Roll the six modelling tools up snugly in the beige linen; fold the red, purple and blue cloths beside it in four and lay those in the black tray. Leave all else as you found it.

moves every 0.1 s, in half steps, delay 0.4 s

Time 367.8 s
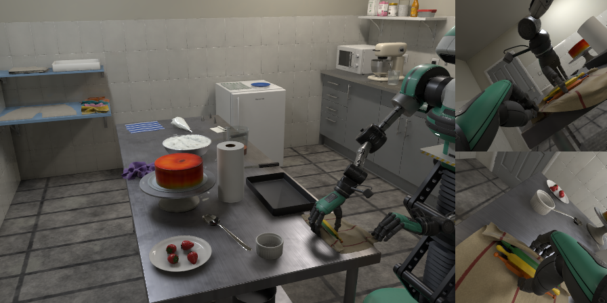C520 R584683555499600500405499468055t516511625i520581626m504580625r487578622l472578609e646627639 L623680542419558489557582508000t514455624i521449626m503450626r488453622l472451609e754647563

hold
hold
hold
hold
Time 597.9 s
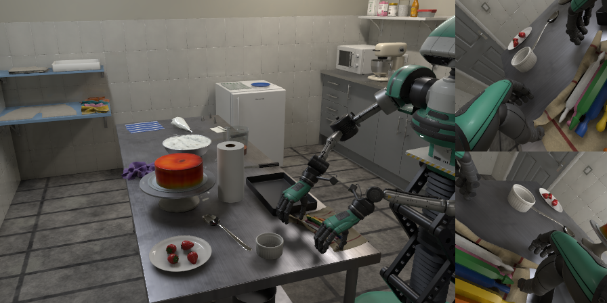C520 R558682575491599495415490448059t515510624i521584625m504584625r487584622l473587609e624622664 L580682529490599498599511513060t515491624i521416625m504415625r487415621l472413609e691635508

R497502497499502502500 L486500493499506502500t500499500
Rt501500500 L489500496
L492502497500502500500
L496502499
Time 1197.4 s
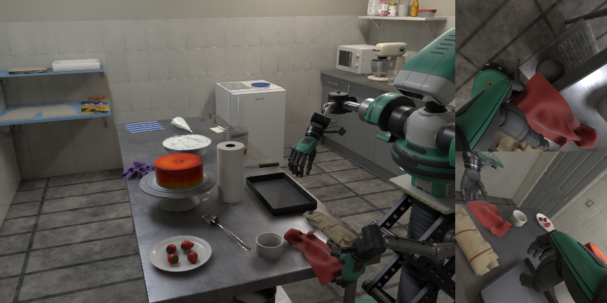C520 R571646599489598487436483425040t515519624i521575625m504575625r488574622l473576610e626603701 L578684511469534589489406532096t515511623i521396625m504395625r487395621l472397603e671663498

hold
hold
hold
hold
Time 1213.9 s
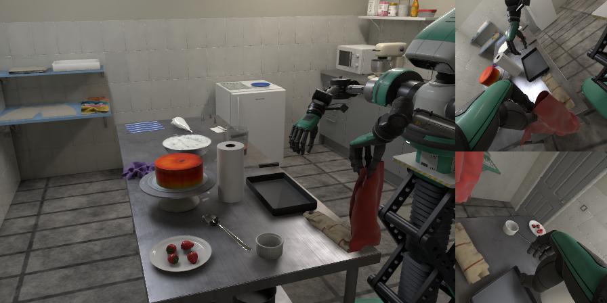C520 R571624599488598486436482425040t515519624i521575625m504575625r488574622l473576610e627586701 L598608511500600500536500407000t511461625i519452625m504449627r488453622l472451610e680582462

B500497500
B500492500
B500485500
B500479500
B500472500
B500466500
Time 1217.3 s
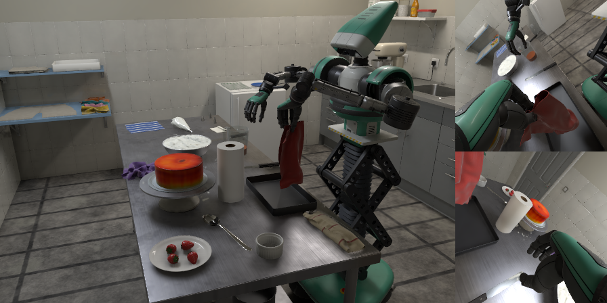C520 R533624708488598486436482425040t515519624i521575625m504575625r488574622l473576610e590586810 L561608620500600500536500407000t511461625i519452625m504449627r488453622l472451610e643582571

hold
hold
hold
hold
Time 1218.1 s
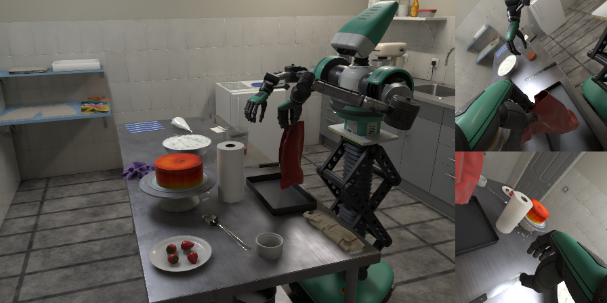C520 R533624708488598486436482425040t515519624i521575625m504575625r488574622l473576610e590586810 L561608620500600500536500407000t511461625i519452625m504449627r488453622l472451610e643582571

R496508492483508481500
R497508490482508479500
R497510490481508476500
R499510491481508476500
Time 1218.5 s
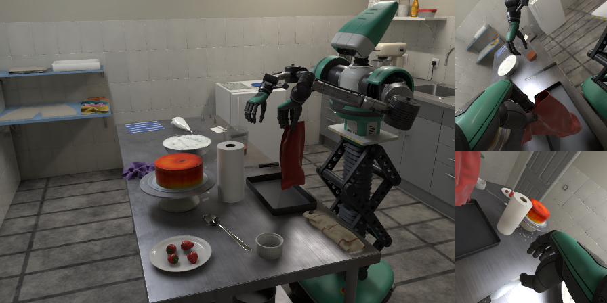C520 R533625707496598480432483428040t515519624i521575625m504575625r488574622l473576610e590587810 L561608620500600500536500407000t511461625i519452625m504449627r488453622l472451610e643582571

R497510490479510476500
R497510490479510476500
R499510491481508476500
R499510491481508476500
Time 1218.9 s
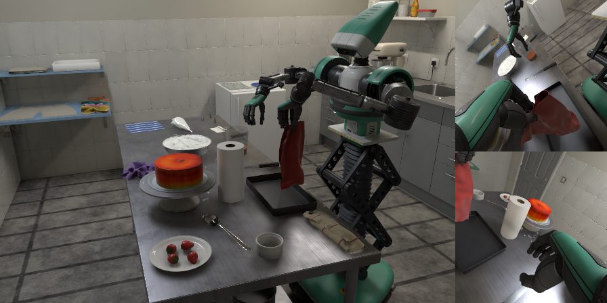C520 R534626704509594468426485434040t515519624i521575625m504575625r488574622l473576610e590588809 L561608620500600500536500407000t511461625i519452625m504449627r488453622l472451610e643582571

R497508490481510476500
R497510490481510476500
R497510490479508476500
R497512490481508476500
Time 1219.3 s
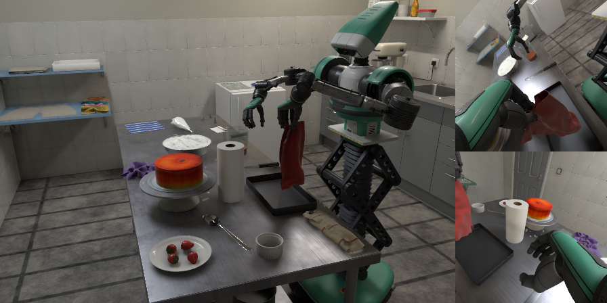C520 R534629702524584452419490442040t515519624i521575625m504575625r488574622l473576610e590590809 L561608620500600500536500407000t511461625i519452625m504449627r488453622l472451610e643582571

R496510492484508480500
R500508494486506485500
R499506496489504488500
R499504497493504491500
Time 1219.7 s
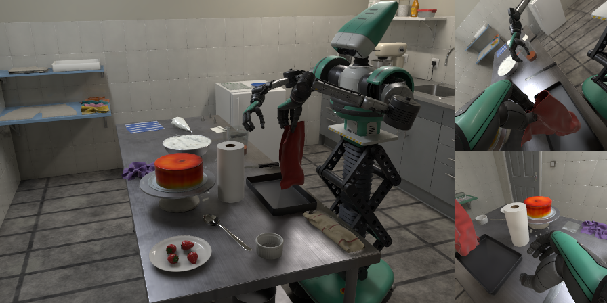C520 R533630699533573440415496448040t515519624i521575625m504575625r488574622l473576610e590593808 L561608620500600500536500407000t511461625i519452625m504449627r488453622l472451610e643582571

hold
hold
hold
hold
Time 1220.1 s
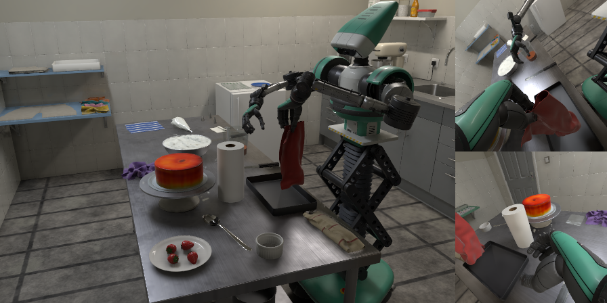C520 R533631698537565433413500451040t515519624i521575625m504575625r488574622l473576610e590596808 L561608620500600500536500407000t511461625i519452625m504449627r488453622l472451610e643582571

hold
hold
hold
hold
hold
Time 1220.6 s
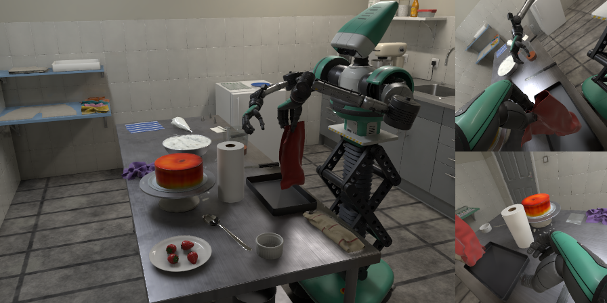C520 R533631698537564433413500451040t515519624i521575625m504575625r488574622l473576610e590596808 L561608620500600500536500407000t511461625i519452625m504449627r488453622l472451610e643582571

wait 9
R501498503 L497502501
R501498504 L494506504
R499496510 L488512511
R497494514 L482516515
R496492518 L480520521
R495494520 L479522522
R495494520 L479524522
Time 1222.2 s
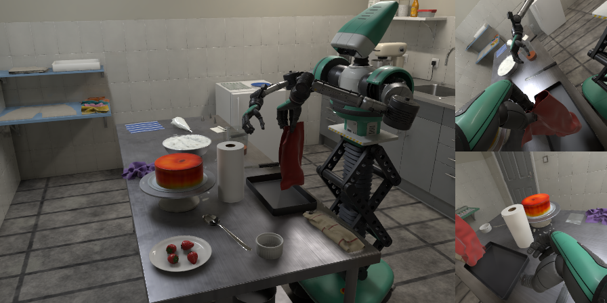C520 R533631699537564433413500451040t515519624i521575625m504575625r488574622l473576610e590595808 L560610621500600500536500407000t511461625i519452625m504449627r488453622l472451610e641583572

R496494518 L480524521
R497496514 L483524519
R499498508 L486522516
R499498504 L491522514
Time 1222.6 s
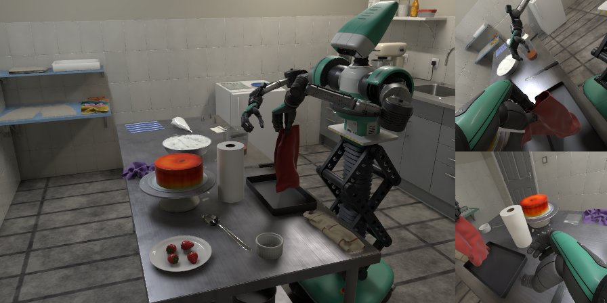C520 R532630703537564433413500451040t515519624i521575625m504575625r488574622l473576610e592591810 L555614625500600500536500407000t511461625i519452625m504449627r488453622l472451610e637584573

R499498502 L494520511
R499498502 L497520509
R499498504 L496520511
R497498509501500503500 L497518516
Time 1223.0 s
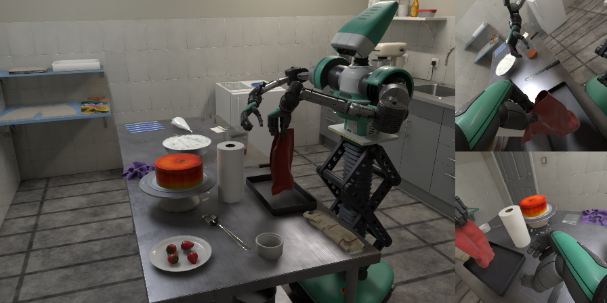C520 R532629705537564433413500451040t515519624i521575625m504575625r488574622l473576610e592590810 L552619628500600500536500407000t511461625i519452625m504449627r488453622l472451610e634586575

R497498514503500503500 L496516518
R495496520506500502500 L495514520
R492496523506500502500 L495514521
R491496525505500504500 L492512523
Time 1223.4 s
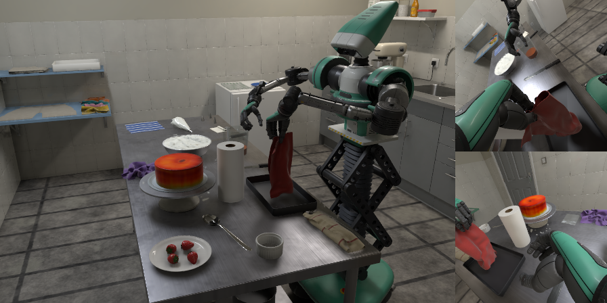C520 R531629706537565433413500451040t515519624i521575625m504575625r488574622l473576610e593589811 L551624631500600500536500407000t511461625i519452625m504449627r488453622l472451610e633588575

R493496525505498504500 L490512524
R493496527507498505500 L490512524501502503500e485500507
R493496527 L491514525503502503500
R493494525504500501500 L491514525506502502500
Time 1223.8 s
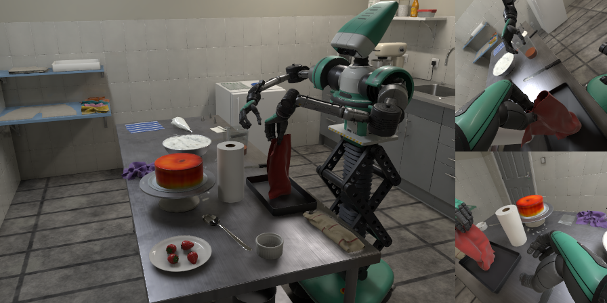C520 R530628710536568436413500451040t515519624i521575625m504575625r488574622l473576610e594585812 L550627635500600500536500407000t511461625i519452625m504449627r488453622l472451610e630589577

R493492525504498501500 L491512526506504502500
R495492526504498501500 L491512526508504503500
R495494528504498501500 L491512526509504503500
R495494528504498501500 L493514527509504503500
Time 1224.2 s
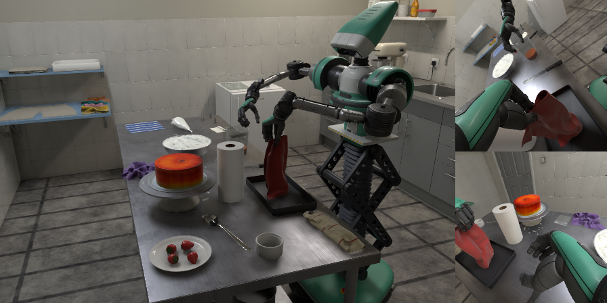C520 R528628716535571438413500451040t515519624i521575625m504575625r488574622l473576610e595580813 L548630641499600502535502406000t511461625i519452625m504449627r488453622l472451610e628590578

R493494525503498503500 L493514527508504503500
R494494523 L491514526508504503500
R495494521502498501500 L491514526508504503500
R495496515502498501500 L491514525
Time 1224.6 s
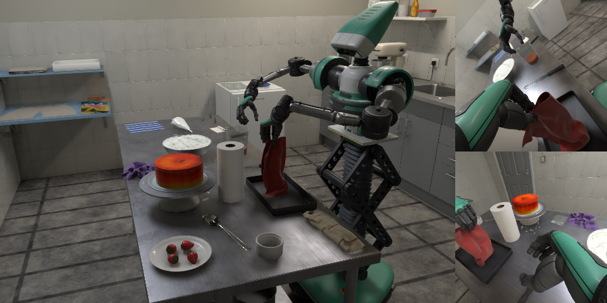C520 R527626722535573441414500449040t515519624i521575625m504575625r488574622l473576610e596576813 L546633647497600509532509406000t511461625i519452625m504449627r488453622l472451610e625594580

R497498509502498501500 L491516525503502503500
L491518525
L491520525
L491518525
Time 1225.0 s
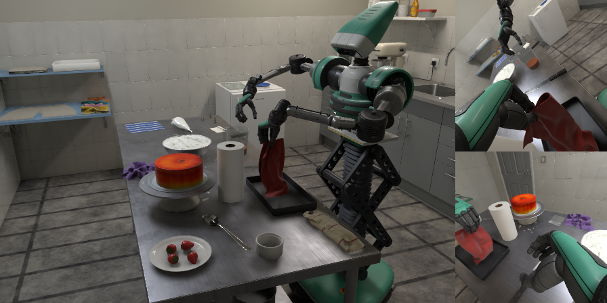C520 R526625726534574442414499448040t515519624i521575625m504575625r488574622l473576610e597573813 L544635652496599513530513405000t511461625i519452625m504449627r488453622l472451610e623596583

L491518525e485502514
L491518526e483498513
L491518525e485504514
L492518523
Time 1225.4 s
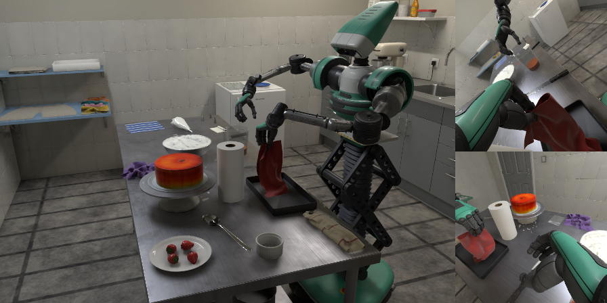C520 R525625727534574443415500448040t515519624i521575625m504575625r488574622l473576610e597573813 L542640657496599514529514405000t511461625i519452625m504449627r488453622l472451610e620599585

L492514518
L494510513
L497506509
hold
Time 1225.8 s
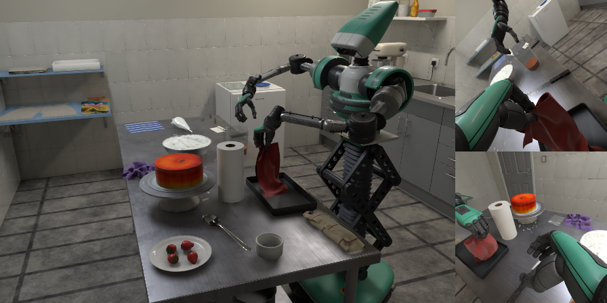C520 R525625727535574443415500448040t515519624i521575625m504575625r488574622l473576610e597573813 L540643663496599514529514405000t511461625i519452625m504449627r488453622l472451610e617600588

hold
hold
hold
L500500500
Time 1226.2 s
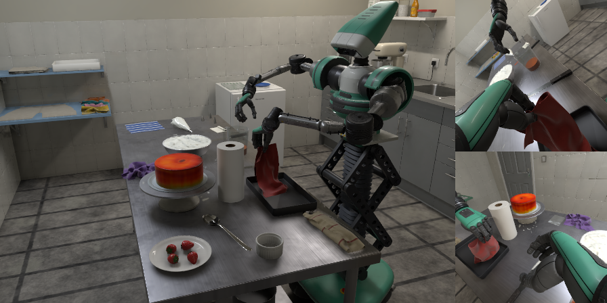C520 R525625727535574443415500448040t515519624i521575625m504575625r488574622l473576610e597573813 L539645665495599514529514405000t511461625i519452625m504449627r488453622l472451610e616600590

L500504500
L501508503
L501512504
L500516506
L498522506
L499524504500498500500
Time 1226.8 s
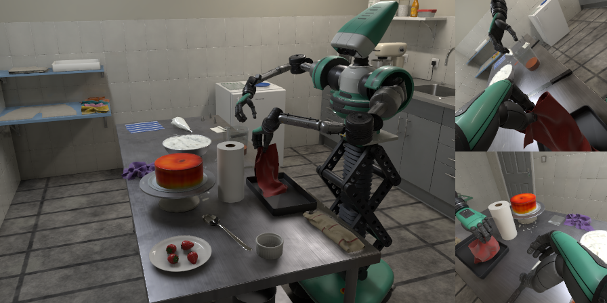C520 R525625727535574443415500448040t515519624i521575625m504575625r488574622l473576610e597573813 L539646665495599514529514405000t511461625i519452625m504449627r488453622l472451610e616601590

L500526500
L503526497
L505524493502502501500
L505522487
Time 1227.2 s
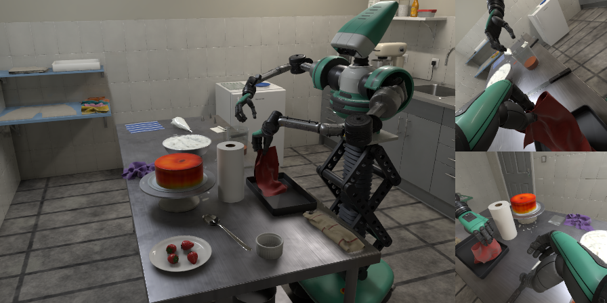C520 R525625727535574443415500448040t515519624i521575625m504575625r488574622l473576610e597573813 L539650666495599514529514405000t511461625i519452625m504449627r488453622l472451610e615603591

L506520483504502501500
L508518482
L510516478504502501500
L510512476504502499500
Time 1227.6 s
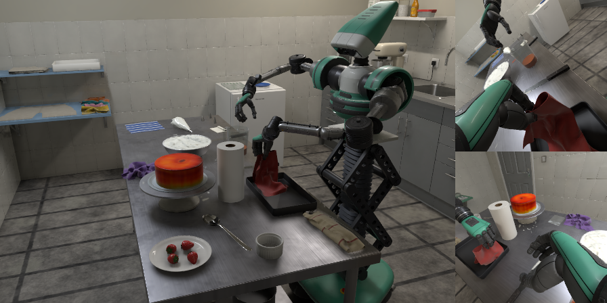C520 R525625727535574443415500448040t515519624i521575625m504575625r488574622l473576610e597573813 L539655665495599514529515405000t511461625i519452625m504449627r488453622l472451610e617605591

L511510474
L512510472502502501500
L512508472504502501500e518498485
L511506474504502501500
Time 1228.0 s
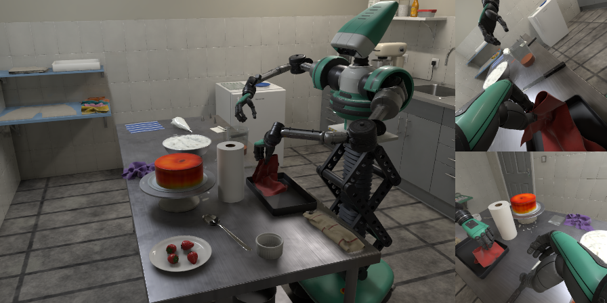C520 R525625727535574443415500448040t515519624i521575625m504575625r488574622l473576610e597573813 L541659660495598517528518406000t511461625i519452625m504449627r488453622l472451610e620608589

L512508472506502502500
L514510473506502500500
L512512472506502500500
L511512474508502503500
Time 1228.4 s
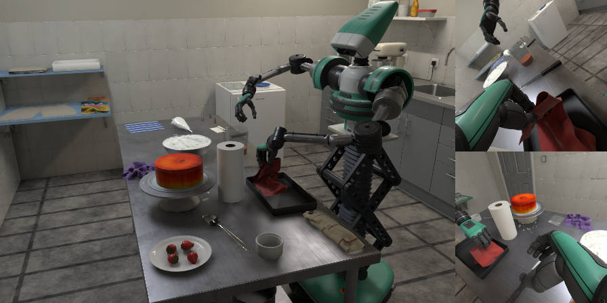C520 R525625727535574443415500448040t515519624i521575625m504575625r488574622l473576610e597573813 L544661655495598519527520406000t511461625i519452625m504449627r488453622l472451610e624608586

L509514474508500503500
L509516474508500503500
L510518476508502501500
L510518476510502501500
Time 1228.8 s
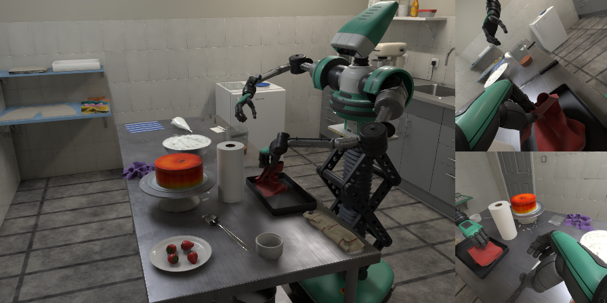C520 R525625727535574443415500448040t515519624i521575625m504575625r488574622l473576610e597573813 L546663649494597524525525406000t511462625i519452625m504449627r488453622l472451610e629610584

L508518477509500503500
L508518477509500503500
L507520479510500501500
L508520482508500501500
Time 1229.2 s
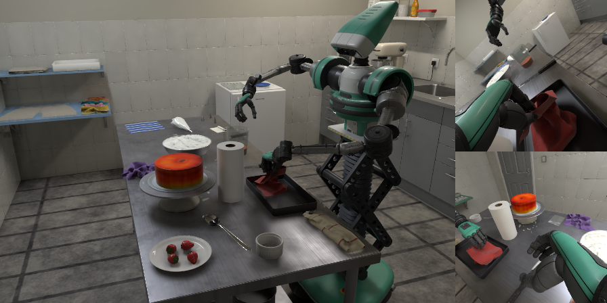C520 R525625727535574443415500448040t515519624i521575625m504575625r488574622l473576610e597573813 L548666644493595530524531408000t511462625i519452625m504449627r488453622l472451610e632612584

L508522484508500503500
L505522485508500503500
L506522487508500501500
L506520489508500501500
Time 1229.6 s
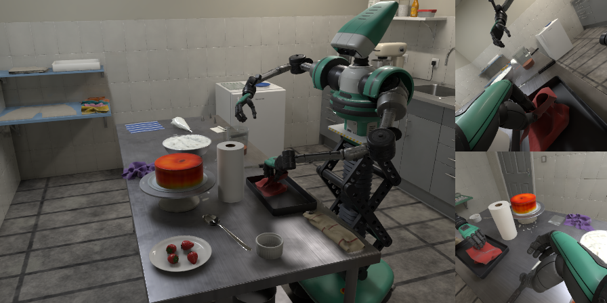C520 R525625727535574443415500448040t515519624i521575625m504575625r488574622l473576610e597573813 L550671640491593537523538410000t511462625i519452625m504449627r488453622l472451610e635615584

L504518489508500503500
L503514491506500502500
L502512494504500501500
L501508498
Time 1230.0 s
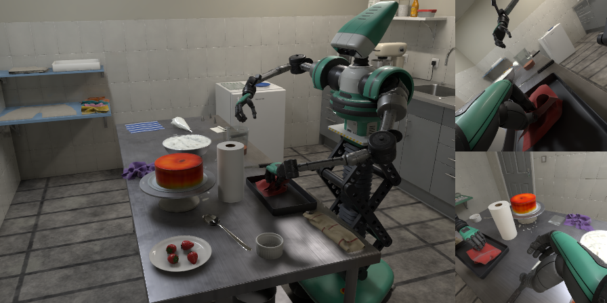C520 R525625727535574443415500448040t515519624i521575625m504575625r488574622l473576610e597573813 L551675638490590542523543413000t511462625i519452625m504449627r488453622l472451610e636618586

L501504498502500501500
L500500500
hold
hold
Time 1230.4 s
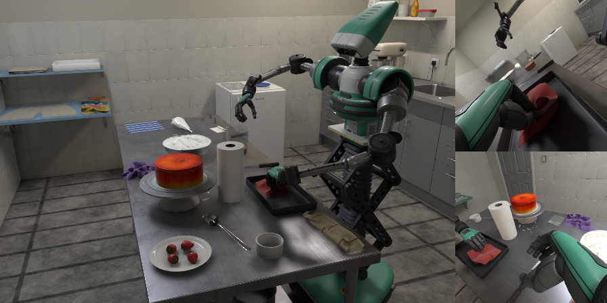C520 R525625727535574443415500448040t515519624i521575625m504575625r488574622l473576610e597573813 L551678636488589545522547414000t511462625i519452625m504449627r488453622l472451610e637620587

L499504502502498501500
L497508501504496501500e497500501
L497512503504496501500
L496510501504496501500
L499508502
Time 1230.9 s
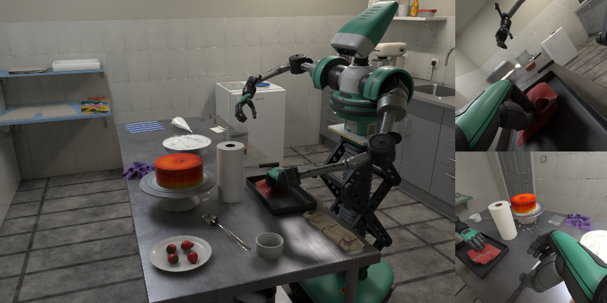C520 R525625727535574443415500448040t515519624i521575625m504575625r488574622l473576610e597573813 L551678636488588546522547415000t511462625i519452625m504449627r488453622l472451610e637620587

hold
hold
hold
Lt505479492i501509496m500506496r500498500l500498500
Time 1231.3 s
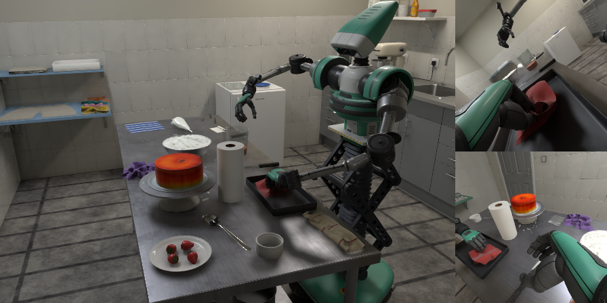C520 R525625727535574443415500448040t515519624i521575625m504575625r488574622l473576610e597573813 L550680637486587548524550417000t511462625i519452625m504449627r488453622l472451610e636621588

Lt504494497i502497500m500495499r500493500l497490501
Lt504510499i501484501m500487499r499482501l499481501
Lt503517500i500483500m500484500r500481500l499479500
Lt502519501i499480500m500488500l502485499
Lt500510500i500488500m500490500r501491499
